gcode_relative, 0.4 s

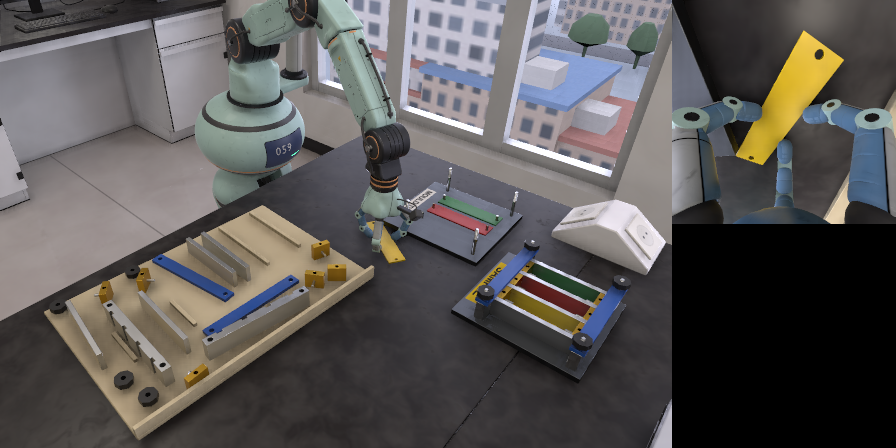R 579 -157 3, 0 0 -100, -53 -85 0, 47, tips 0 -34 135, 25 16 135, -26 16 135. Base. Camera 1137 -943 733, -54 61 -58, 75 66 0

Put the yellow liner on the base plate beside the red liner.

G91 G1 X0.1 Y0.0 Z9.7 A0.0 B0.0 C0.0 S31.5
M100 (thumb) 0.0 1.7 -1.8
M100 (index) 0.2 -0.8 -1.2
M100 (middle) 1.0 -0.8 -1.9
